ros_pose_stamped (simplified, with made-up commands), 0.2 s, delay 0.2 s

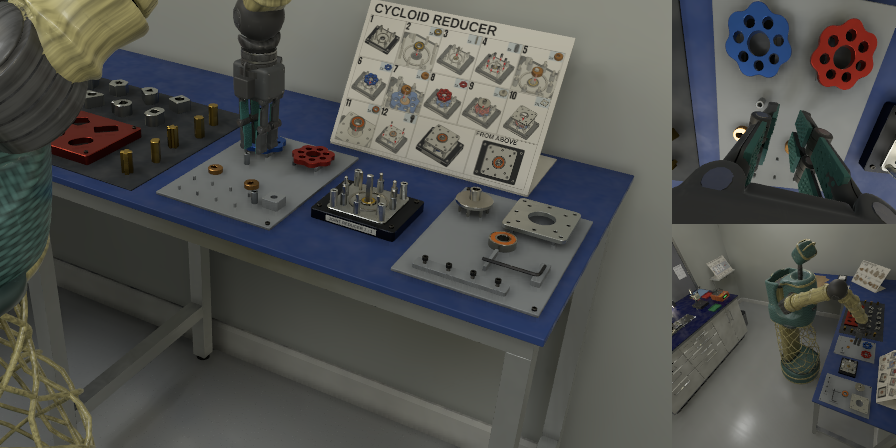R 640 13 68, 0 0 -100, 11 -99 0, 24. Base. Camera -329 -1062 722, 64 58 -50, 69 -72 5
pose: {position: {x: 0.6403, y: 0.0126, z: 0.0676}, orientation: {x: 0.998, y: 0.056, z: 0.000, w: 0.001}}
gripper: {position: 0.0239}
base: {forward: 0.0000, left: 0.0000, turn_left: 0.000}

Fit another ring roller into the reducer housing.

pose: {position: {x: 0.6312, y: 0.0489, z: 0.0496}, orientation: {x: 0.991, y: 0.134, z: -0.002, w: 0.000}}
